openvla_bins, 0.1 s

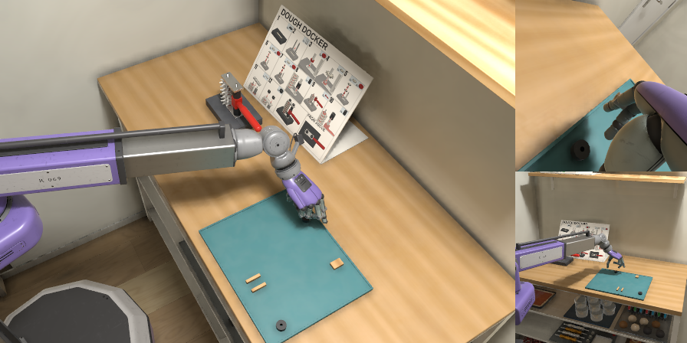R 131 101 1350, 0 63 78, 75 52 -41, 80, tips 14 -10 122, 19 104 119, 3 66 118, -8 31 78, -18 32 70. Base. Camera 1172, 0 -63 -78

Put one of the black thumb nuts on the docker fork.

128 128 128 128 128 128 182 128 128 128 128 128 128 128 128 128 128 128 128 128 128 128 128 128 128
